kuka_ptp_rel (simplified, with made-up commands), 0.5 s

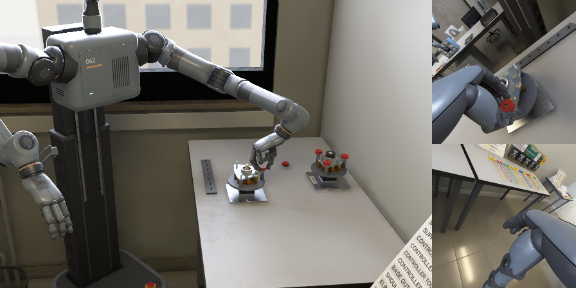R joints -10 117 -38 124 6 -14 103, 443 -405 157, 0 0 -100, 100 0 0, 96, tips 17 -13 122, 29 106 123, 6 107 125, -18 107 121. L joints 45 47 -35 59 95 -104 -114, 558 340 114, 1 -2 -100, 60 80 -1, 20, tips 17 -26 123, 25 -64 124, 6 -61 124, -13 -42 57. Torso joints 739. Base. Camera 1541 -894 883, -64 65 -40, 71 71 1

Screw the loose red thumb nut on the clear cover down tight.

R: PTP_REL {A1 -0.44, A2 -0.17, A3 0.59, A4 0.03, A5 0.81, A6 -0.21, A7 -0.82}
L: PTP_REL {A1 -2.20, A2 0.97, A3 2.45, A4 2.06, A5 0.58, A6 2.61, A7 6.07}
L: GRIP(25.0)
L: SET_thumb({thumb_x -1.2, thumb_y 13.9, thumb_z 3.1})
L: SET_index({index_x 1.0, index_y -8.7, index_z 2.0})
L: SET_middle({middle_x 0.0, middle_y -8.0, middle_z 2.2})
